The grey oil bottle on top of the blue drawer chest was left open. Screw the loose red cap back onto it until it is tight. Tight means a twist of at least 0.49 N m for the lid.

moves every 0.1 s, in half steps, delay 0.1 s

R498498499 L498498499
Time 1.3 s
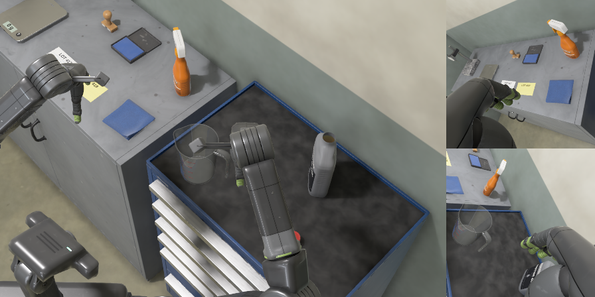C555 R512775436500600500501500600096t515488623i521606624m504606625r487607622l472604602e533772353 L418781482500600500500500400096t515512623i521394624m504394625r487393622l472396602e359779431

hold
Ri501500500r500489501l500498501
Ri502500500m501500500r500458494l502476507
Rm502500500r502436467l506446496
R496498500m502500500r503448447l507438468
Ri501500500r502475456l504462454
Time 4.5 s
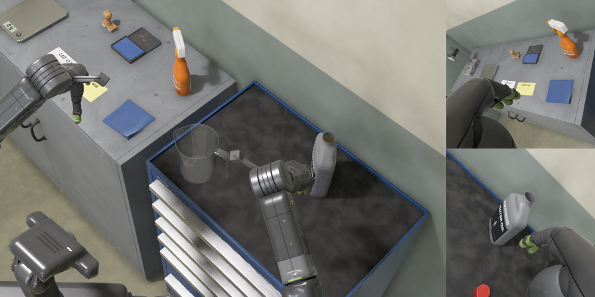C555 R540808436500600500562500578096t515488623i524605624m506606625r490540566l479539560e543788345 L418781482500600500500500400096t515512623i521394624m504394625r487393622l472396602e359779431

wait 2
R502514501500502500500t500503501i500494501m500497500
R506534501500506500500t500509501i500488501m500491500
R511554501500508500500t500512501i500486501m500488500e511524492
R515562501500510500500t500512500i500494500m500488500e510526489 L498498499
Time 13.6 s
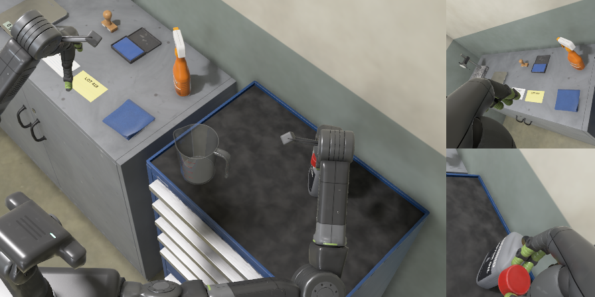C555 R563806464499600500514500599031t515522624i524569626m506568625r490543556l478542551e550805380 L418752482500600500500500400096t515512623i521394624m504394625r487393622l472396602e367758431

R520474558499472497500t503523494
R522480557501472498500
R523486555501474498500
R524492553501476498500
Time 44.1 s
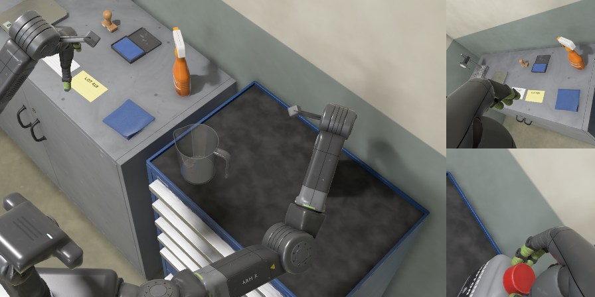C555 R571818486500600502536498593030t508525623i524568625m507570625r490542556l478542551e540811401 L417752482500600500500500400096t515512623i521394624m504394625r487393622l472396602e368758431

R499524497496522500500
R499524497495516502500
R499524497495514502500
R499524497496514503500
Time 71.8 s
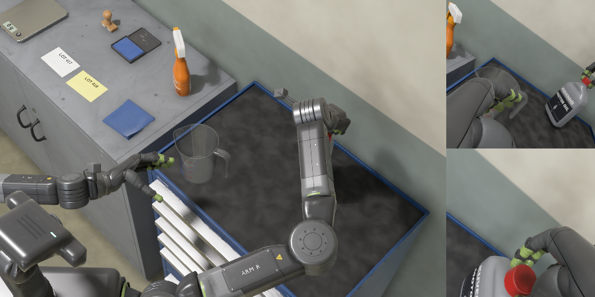C555 R567813483501600502564498577028t503525622i525566625m507571625r490542556l478542551e547778385 L466819451593534484483500402096t515509624i521398625m504397625r487397621l472398603e339815436

R512500508501482498500
R510498507501484498500
R509498505503488499500
R507500504500490500500
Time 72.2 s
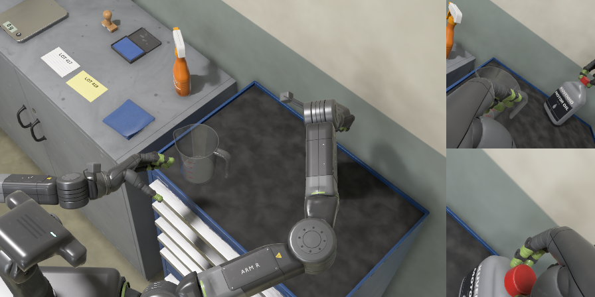C555 R570815486501600502556498583028t503525622i525566625m507571625r490542556l478542551e547779386 L466819451593534484483500401096t515509624i521398625m504397625r487397621l472398603e339815436

R504498502500494500500
R500496500500496500500
hold
R497494496t512537486
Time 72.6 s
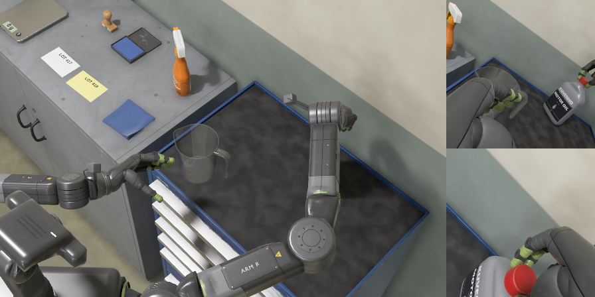C555 R571816486500600502553498585028t503525622i525566625m507571625r490542556l478542551e547780387 L466819451593534484483500402096t515509624i521398625m504397625r487397621l472398603e339815436

hold
hold
hold
R496492495
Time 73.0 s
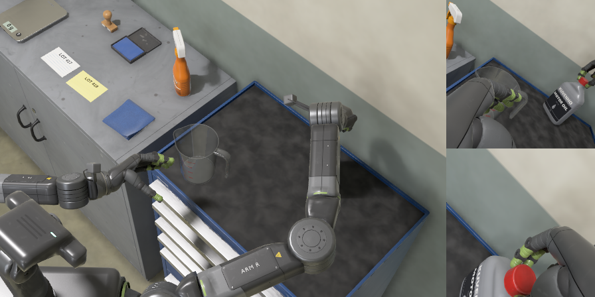C555 R571816486500600502553498585029t504525623i525566625m507571625r490542556l478542551e547780387 L466819451593534484483500402096t515509624i521398625m504397625r487397621l472398603e339815436

R495496497
R495498497
R495498497
R497496496
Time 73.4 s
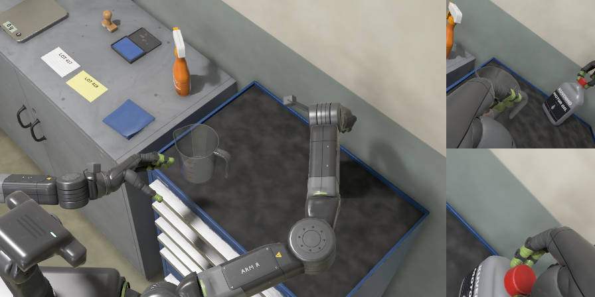C555 R571817486500600502553498585029t504525623i525566625m507571625r490542556l478542551e547780387 L466819451593534484483500402096t515509624i521398625m504397625r487397621l472398603e339815436

R497496496
R497496496
hold
R497498496
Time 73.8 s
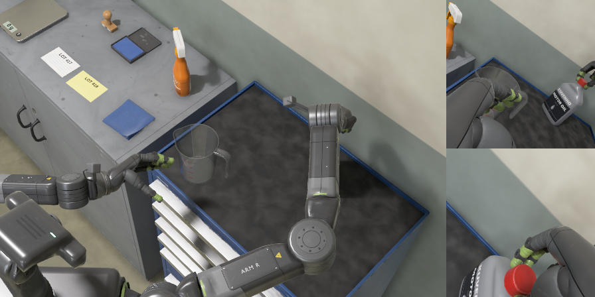C555 R571818486500600502553498585029t504525623i525566625m507571625r490542556l478542551e547780387 L466819451593534484483500402096t515509624i521398625m504397625r487397621l472398603e339815436

hold
hold
hold
hold
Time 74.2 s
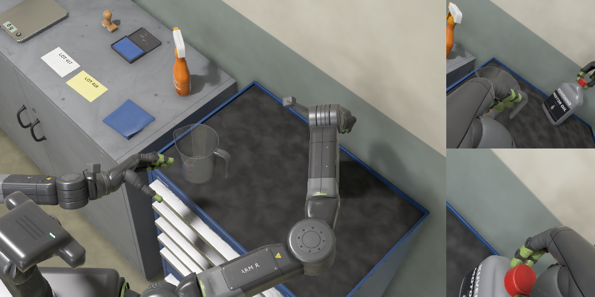C555 R571818486501600502553498585029t504525623i525566625m507571625r490542556l478542551e547780386 L466819451593534484483500402096t515509624i521398625m504397625r487397621l472398603e339815436

hold
hold
R496492498
hold
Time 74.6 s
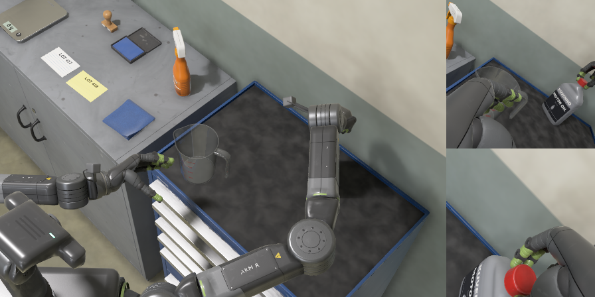C555 R571818486501600502553498585029t504525623i525566625m507571625r490542556l478542551e547780387 L466819451593534484483500402096t515509624i521398625m504397625r487397621l472398603e339815436

hold
R497492496
hold
R497490496
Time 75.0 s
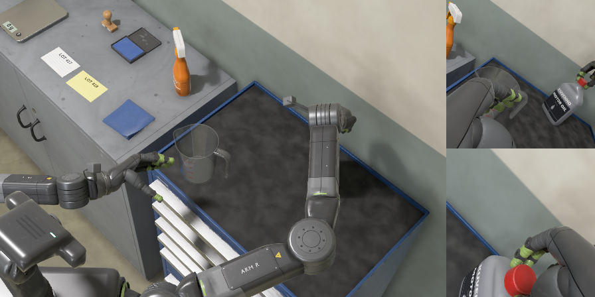C555 R571818486501600502553498585029t504525623i525566625m507571625r490542556l478542551e547780386 L466819451593534484483500402096t515509624i521398625m504397625r487397621l472398603e339815436

Rt512537486i496480492m500480492
hold
hold
Rm498482493
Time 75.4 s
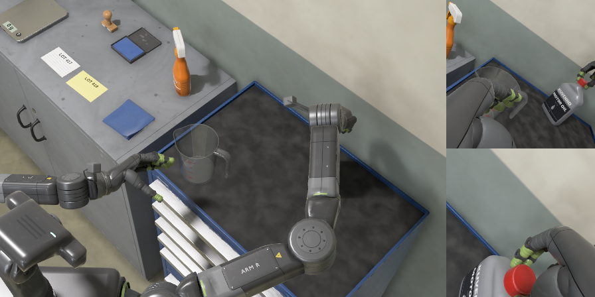C555 R571818486500600502553498585029t504524623i525566625m509571625r490542556l478542551e547780387 L466819451593534484483500402096t515509624i521398625m504397625r487397621l472398603e339815436

hold
hold
hold
R497496496t511534489i496482494m498483494
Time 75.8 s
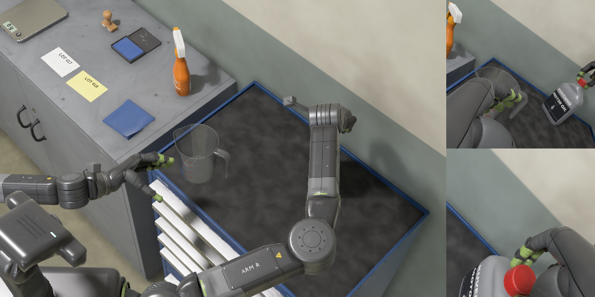C555 R571818486500600502553498585029t504525623i525566625m508571625r490542556l478542551e547780386 L466819451593534484483500402096t515509624i521398625m504397625r487397621l472398603e339815436

Rt505516497i498492498m499492498
Rt500499500i501500500m501500500
Ri501501500m501501500
Rt500499500i500502500m501502500
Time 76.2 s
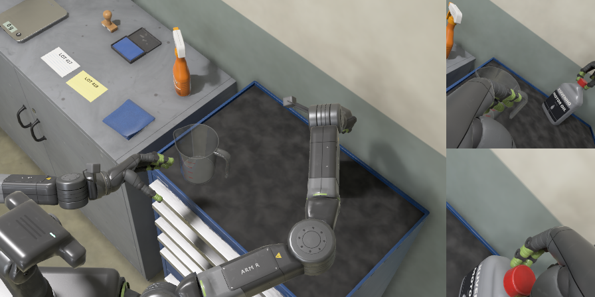C555 R571817486501600502553498585033t504522623i526567626m509572625r490542556l478542551e547780386 L466819451593534484483500401096t515509624i521398625m504397625r487397621l472398603e339815436

Rt500499500i499502500m500502500
Rt500497500i499504500m500504500
Rt506491500i499510500m499509500r500500503l500499501
Rt508488501i499514500m498513500r500499504l501498506
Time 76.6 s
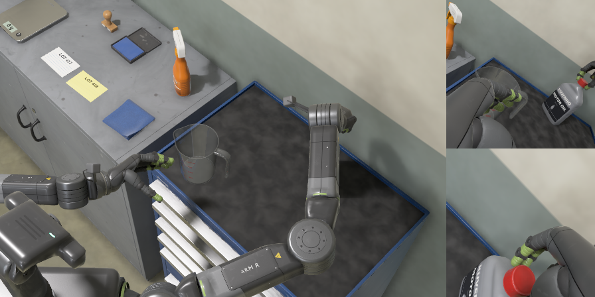C555 R571817486501600502553498585041t505518623i524572626m509577625r490542556l478541551e547780387 L466819451593534484483500402096t515509624i521398625m504397625r487397621l472398603e339815436

Rt509486501i500517500m498516500r500498507l500499504
Rt506485501i500517500m499517500r500499504l500499503
Rt503484501i500516500m499517500r500500504l500500502
Rt502489500m500510500r500500502
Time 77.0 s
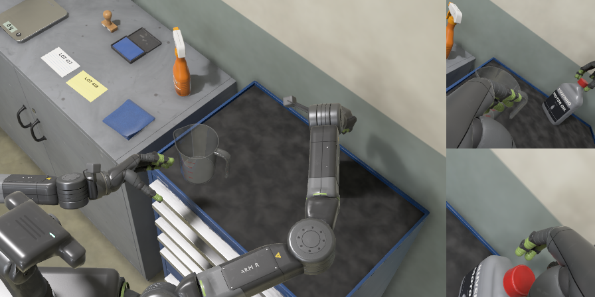C555 R571817486501600502553498585081t514499625i524594626m507597626r490541563l478540556e547780387 L466819451593534484483500402096t515509624i521398625m504397625r487397621l472398603e339815436

Rm500503499
Rm500498500r500500502l500500502
hold
Rr500500502
Rr500499501l501500501
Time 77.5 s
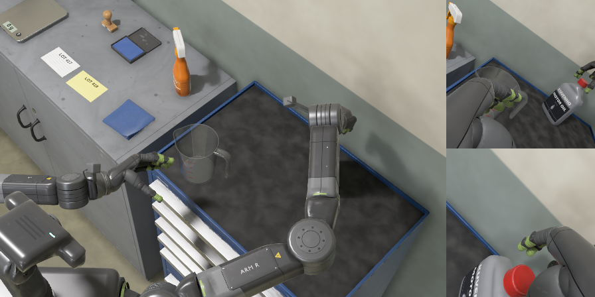C555 R571817486501600502553498585090t515494624i524599626m507599626r490540566l479540559e547780387 L466819451593534484483500402096t515509624i521398625m504397625r487397621l472398603e339815436

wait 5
R496494498
R495492497
R495480497
R496466495
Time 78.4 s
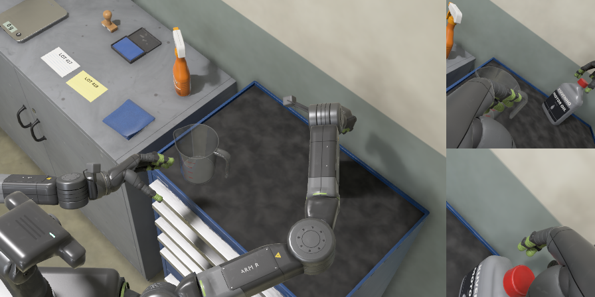C555 R571817486501600502553498585090t515494624i524599626m507599626r490540566l479540559e547780387 L466819451593534484483500402096t515509624i521398625m504397625r487397621l472398603e339815436

R494450495
R490444493
R489442487
R484442483
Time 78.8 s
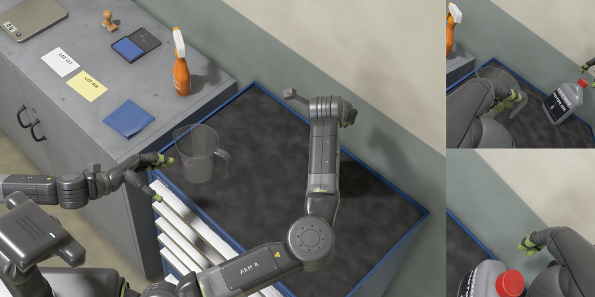C555 R569807485501600502553498585090t515494624i524599626m507599626r490540566l479540559e546778387 L466819451593534484483500402096t515509624i521398625m504397625r487397621l472398603e339815436

R479442476
R474444468
R467450456
R458458447
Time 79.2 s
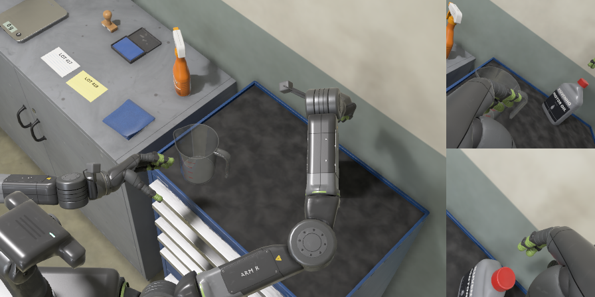C555 R565797480501600502553498585090t515494624i524599626m507599626r490540566l479540560e547776384 L466819451593534484483500402096t515509624i521398625m504397625r487397621l472398603e339815436

R447466437e515508454
R441472431
R436478424
R431482419
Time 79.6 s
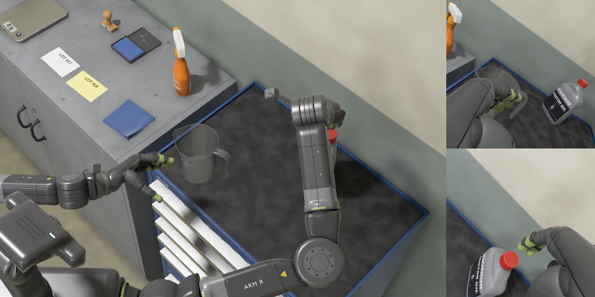C555 R555792467501600503553497585090t515494624i524599626m507599626r490540566l479540560e550779375 L466819451593534484483500402096t515509624i521398625m504397625r487397621l472398603e339815436

R431486419
R438490425
R450494440
R462496456
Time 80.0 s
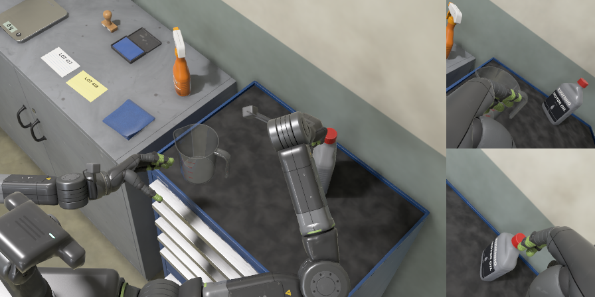C555 R544790453501600503553497585090t515494624i524599626m507599626r490540566l479540560e552785368 L466819451593534484483500402096t515509624i521398625m504397625r487397621l472398603e339815436

R477498475
hold
hold
hold
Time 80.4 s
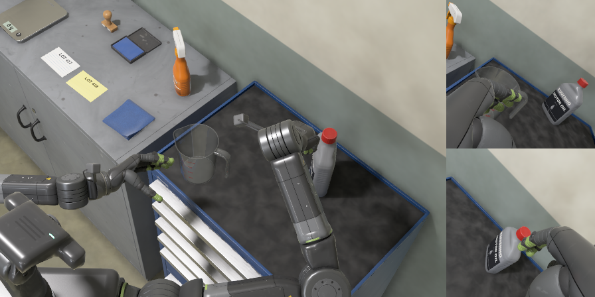C555 R541790450501600502553498585090t515494624i524599626m507599626r490540566l479540560e553785367 L466819451593534484483500402096t515509624i521398625m504397625r487397621l472398603e339815436

hold
R496498498
R496500498
hold
hold
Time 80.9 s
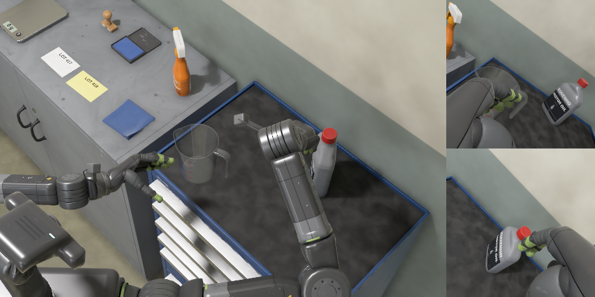C555 R541790450501600502553498585090t515494624i524599626m507599626r490540566l479540560e553786367 L466819451593534484483500402096t515509624i521398625m504397625r487397621l472398603e339815436

R498498499
hold
hold
hold
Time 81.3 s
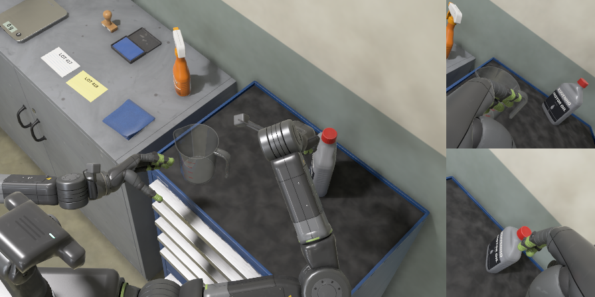C555 R541791450501600502553498585090t515494624i524599626m507599626r490540566l479540560e553786367 L466819451593534484483500402096t515509624i521398625m504397625r487397621l472398603e339815436

hold
hold
hold
hold
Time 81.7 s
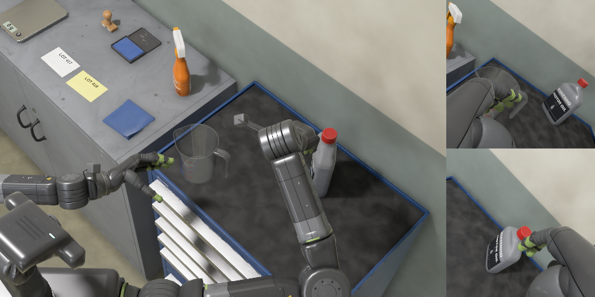C555 R541791450501600502553498585090t515494624i524599626m507599626r490540566l479540560e553786367 L466819451593534484483500402096t515509624i521398625m504397625r487397621l472398603e339815436

done
